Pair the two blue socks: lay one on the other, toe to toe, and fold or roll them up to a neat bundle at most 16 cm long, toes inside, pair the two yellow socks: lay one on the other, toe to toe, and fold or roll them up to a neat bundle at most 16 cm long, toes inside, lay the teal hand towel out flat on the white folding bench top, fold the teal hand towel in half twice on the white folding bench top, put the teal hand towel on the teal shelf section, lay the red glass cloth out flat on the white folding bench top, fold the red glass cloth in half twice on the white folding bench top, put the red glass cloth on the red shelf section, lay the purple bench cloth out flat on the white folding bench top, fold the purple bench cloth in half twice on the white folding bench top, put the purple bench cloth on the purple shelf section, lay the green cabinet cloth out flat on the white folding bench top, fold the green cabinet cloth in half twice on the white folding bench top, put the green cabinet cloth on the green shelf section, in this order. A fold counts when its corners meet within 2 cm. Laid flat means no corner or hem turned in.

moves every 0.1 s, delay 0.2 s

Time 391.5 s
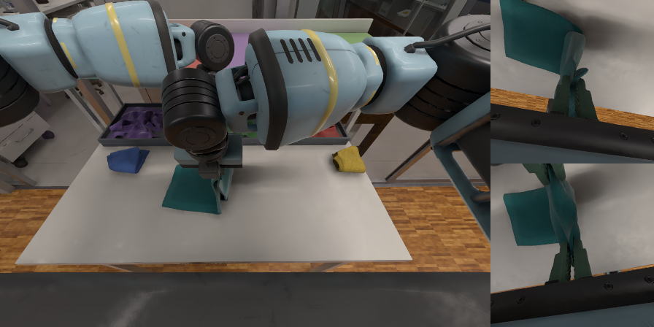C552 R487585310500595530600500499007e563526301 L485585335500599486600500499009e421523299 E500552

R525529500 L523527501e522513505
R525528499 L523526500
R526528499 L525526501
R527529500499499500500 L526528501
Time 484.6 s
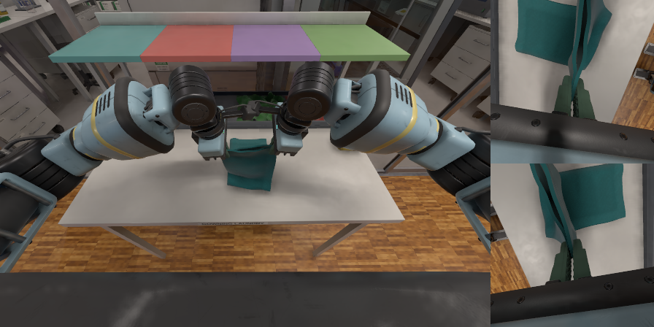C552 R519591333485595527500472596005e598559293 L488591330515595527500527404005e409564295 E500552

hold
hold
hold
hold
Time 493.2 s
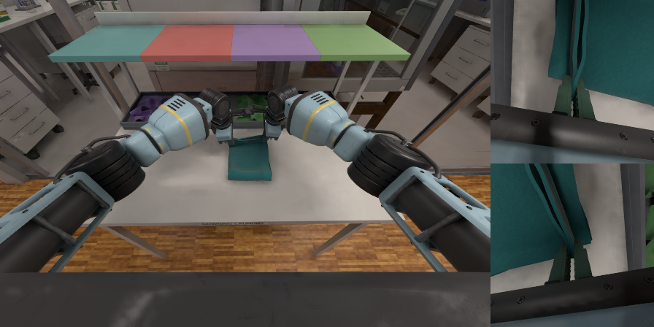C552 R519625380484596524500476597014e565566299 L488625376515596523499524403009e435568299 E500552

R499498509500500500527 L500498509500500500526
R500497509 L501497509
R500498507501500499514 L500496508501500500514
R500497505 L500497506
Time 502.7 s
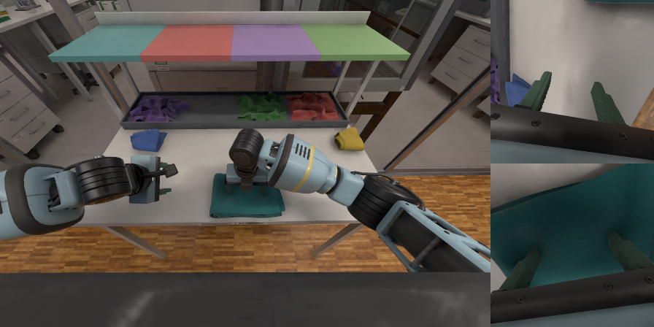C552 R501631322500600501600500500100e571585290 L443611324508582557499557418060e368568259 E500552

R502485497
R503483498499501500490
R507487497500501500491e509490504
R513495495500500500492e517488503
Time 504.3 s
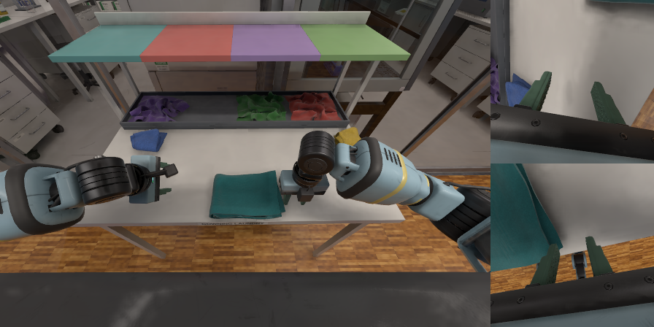C552 R538623309500600499600500499040e608579279 L443611324508582557499557418060e368568259 E500552

hold
hold
R499503499
R498506498
R497509496500499501500
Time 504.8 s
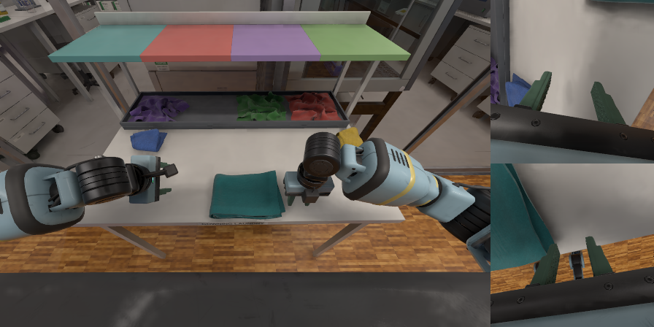C552 R540623309501600499600499499040e610578278 L443611324508582557499557418060e368568259 E500552

R496511496
R497513496
R497512498501500500500
R498511499
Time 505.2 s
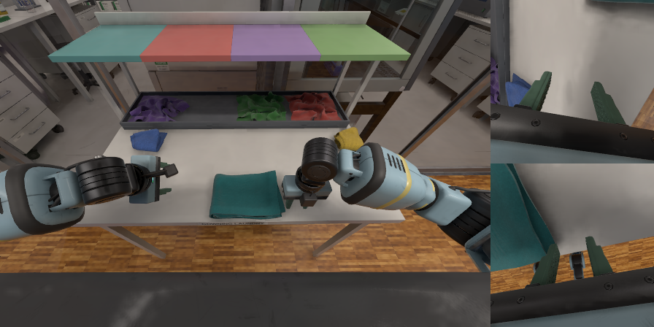C552 R539626307500600499600500500040e610580277 L443611324508582557499557418060e368568259 E500552

R499510500
R500509499
R500508500
R500506500
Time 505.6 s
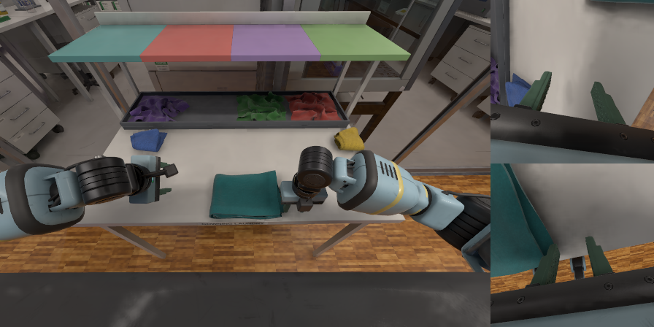C552 R538631307500600500600500500040e609582276 L443611324508582557499557418060e368568259 E500552

R500504500
R500503500
hold
hold
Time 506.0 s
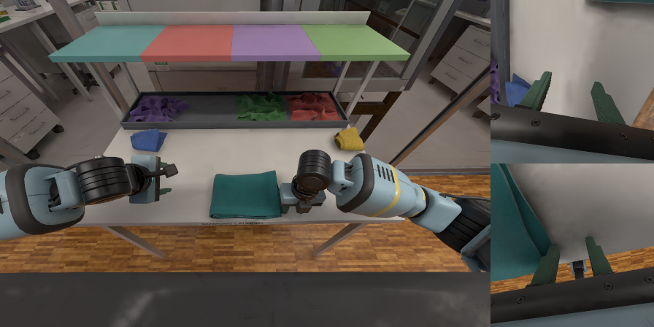C552 R538633307500600500600500500040e609583276 L443611324508582557499557418060e368568259 E500552

R500504499
R500505499
R499505498
R498505497
R497505496
R497505495
R497505494
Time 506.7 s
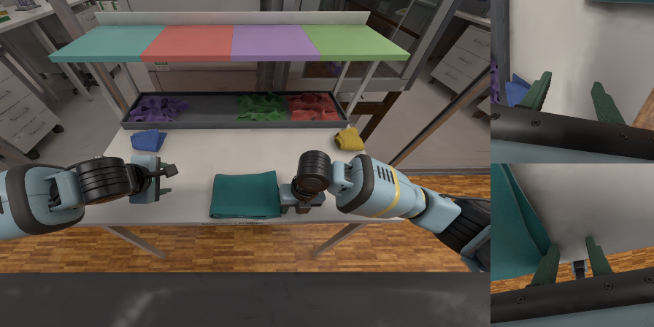C552 R538633306499600500600501500039e609583276 L443611324508582557499557418060e368568259 E500552

R497505493
R498505494
R499505495
hold
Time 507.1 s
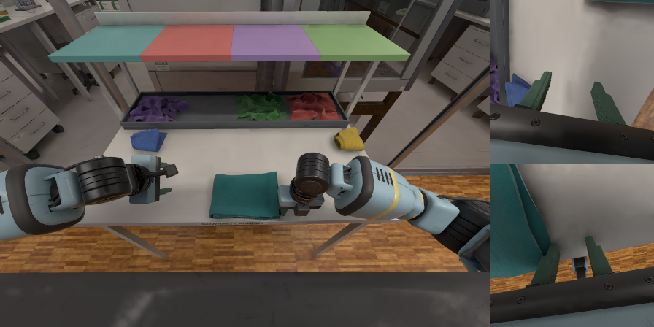C552 R536633305499600501600501499039e608584276 L443611324508582557499557418060e368568259 E500552

hold
hold
L504501499501500500493
L509501497502500500486
L516502493504500500500
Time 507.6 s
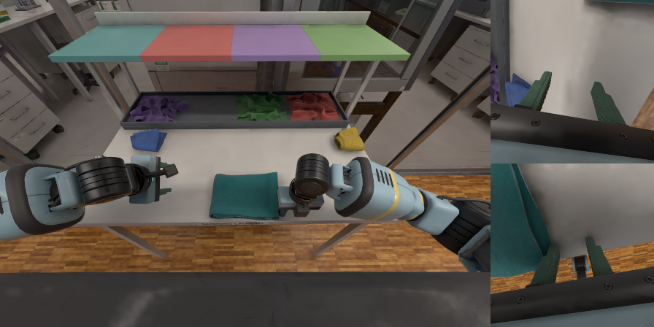C552 R536633304499600501600501499039e608584276 L443611324508582557499557418060e368568259 E500552

L523503491506499501494
L530505488508499501500
L535505486509499501493
L539505484510498501500e533530519
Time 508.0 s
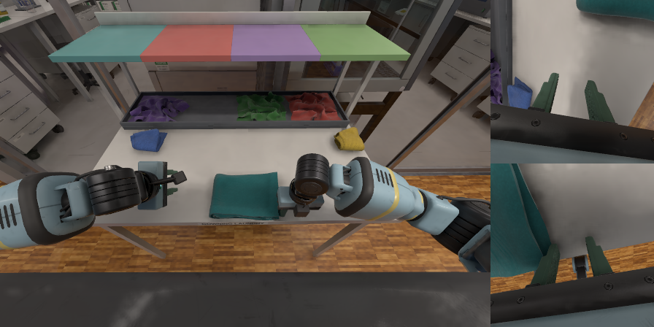C552 R536633304499600501600501499039e608584276 L449612321507579561499562421040e372572262 E500552

L542505482511498501493e540532520
L545506482512499501500e547534518
L547507482512499501493e552534515
L547507482511498501500
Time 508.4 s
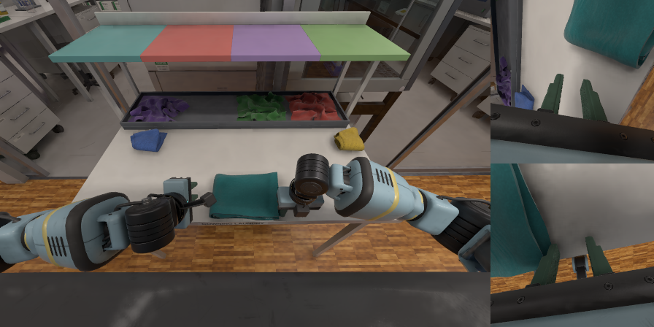C552 R536634304499600501600501499039e608584276 L465614314504569573500573431026e386585270 E500552

L545507482511498501493
L542508484510499502500
L539508485509499501496e545521495
L534508488507499501500e538524485
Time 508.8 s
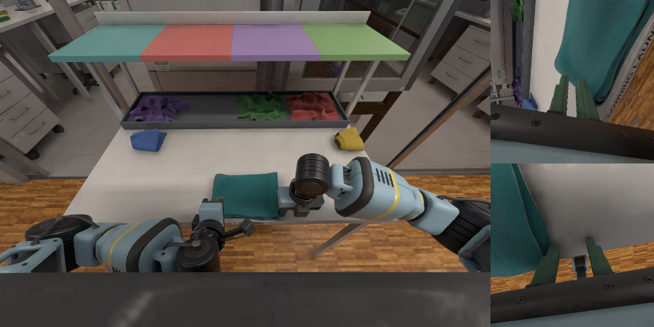C552 R536633304499600501600501499040e608584276 L485617306502555583501583445012e408599274 E500552

L529508490506500501495e530525477
R500504498 L523509493504500500500e521521477
L517509497502500500500e514516479
L512510500e509513481
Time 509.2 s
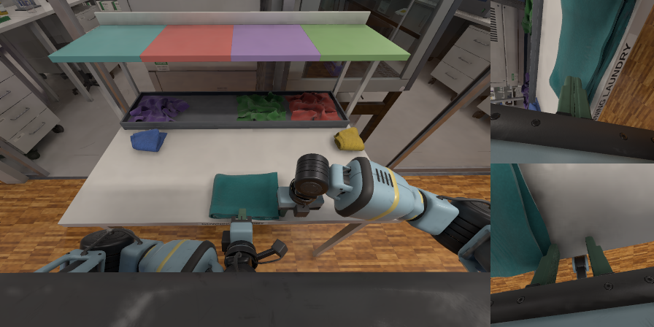C552 R536633304499600501600501499040e608584276 L500621300500546589500589454000e425609269 E500552

L509512501e506512482
L507512502e504509485
L507511502e504507488
L505508502e503505490
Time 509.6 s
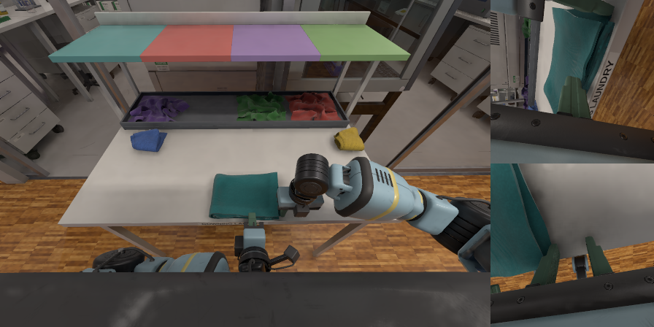C552 R536633304499600500600501499039e608584276 L506625300499544590500590456000e430615260 E500552

L503507501e502504491
hold
L501501500
hold
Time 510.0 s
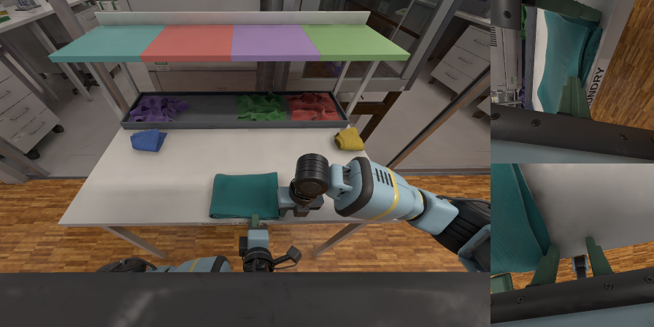C552 R536634304499600500600501499039e608584276 L508629301499544590500590456000e432618256 E500552

hold
L500502500
L500504500
L500506501
L500507501
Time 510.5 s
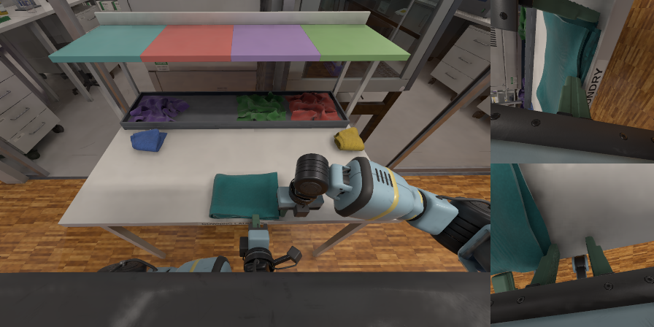C552 R536634304499600500600501499039e608584276 L508630301500544590500590456000e432618255 E500552

L499506501
L499505500
L500504501
hold
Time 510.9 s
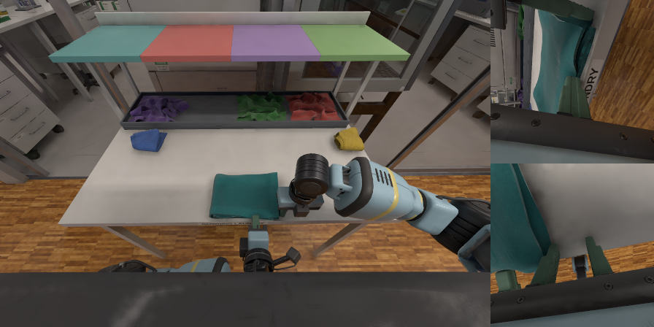C552 R536634304499600501600501499039e608584276 L508632301500544590500590456000e431618255 E500552

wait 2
R500505498
R500505497499499498500
R500505496
R500506495
R500506494
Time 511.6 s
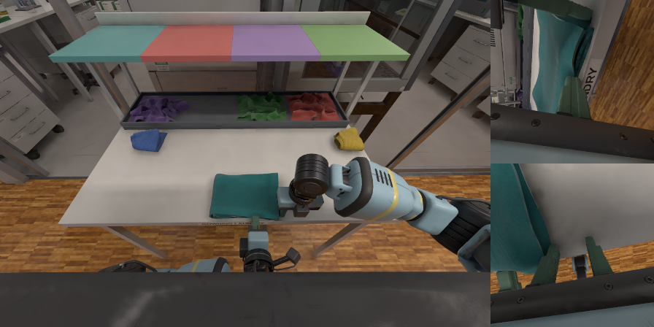C552 R536634304499600501600501500039e608584276 L508632301500544590499590456000e431618255 E500552

R499507493
R500507493
R500507493498499498500
hold
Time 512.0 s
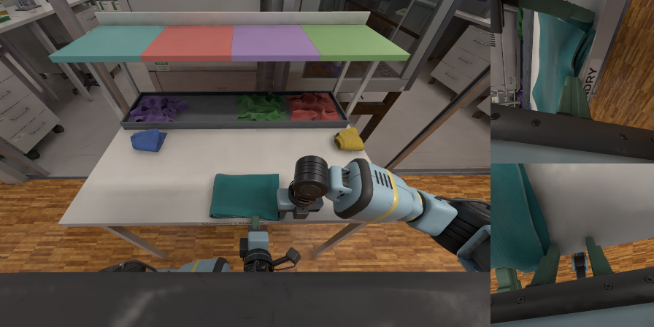C552 R535634303499600501600501500039e608585276 L508632301500544590500590456000e431618255 E500552

R500507496
hold
hold
hold
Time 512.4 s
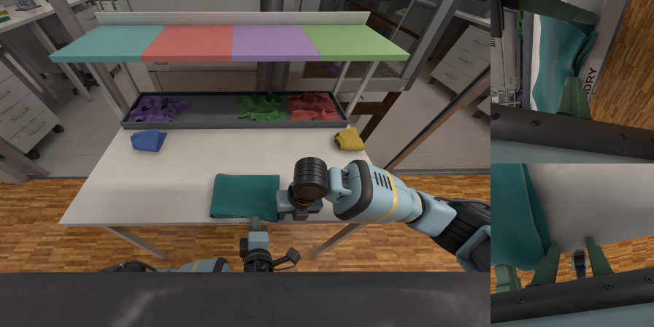C552 R535634302500600500600500500039e608585276 L508632301500544590500590456000e431618255 E500552

R501505497 L500500500
R502503497 L500498499
R502500498499500498500 L500495498
R502496498 L499493497
R502493499499500498500 L499492497
R502492500 L499493498500500500514
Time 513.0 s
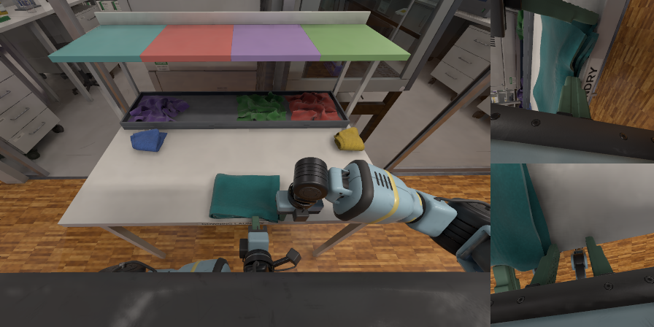C552 R535633301500600500600500500040e608585276 L508631300500544590499590456000e431618254 E500552

R501492501501498499500 L495493500500500500508
R501492502502495499500 L490494501501500500509e491501495
R501492503504492499500 L483495502
R501492503506490499500 L477496502502500500506
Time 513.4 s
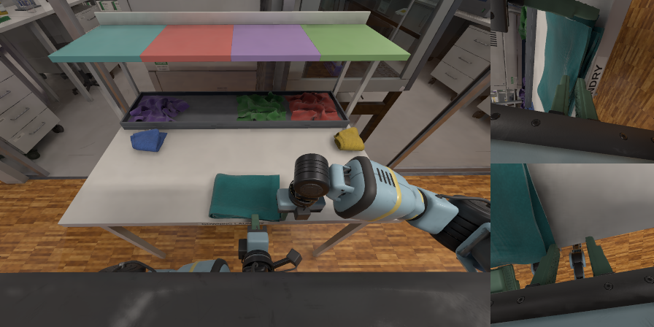C552 R536630301502600500600498501040e607584277 L507628299500544590499590456007e431618254 E500552

R501492504507488499500 L473495502503500500500
R500492505508487499500 L472496502503499500506
R500493505508487499500 L472496503502499500500
R500494504506488499500 L475496503502500500506e474493501
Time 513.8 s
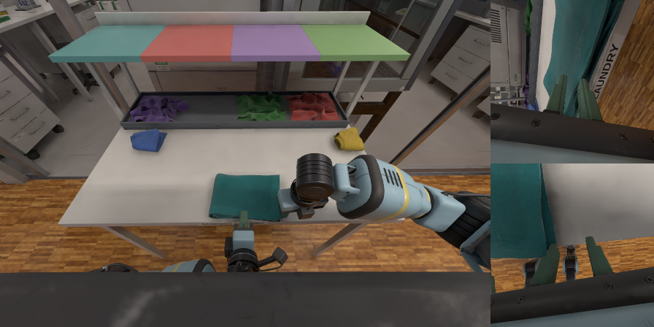C552 R536626302503600508599496515040e608581277 L498626300500542591499591458018e422617253 E500552

R500496503504491499500e504493502 L482497502502500500500e480493502
R500497502503494499500 L488499501
R501498501502497500500 L494499501501500500500
hold
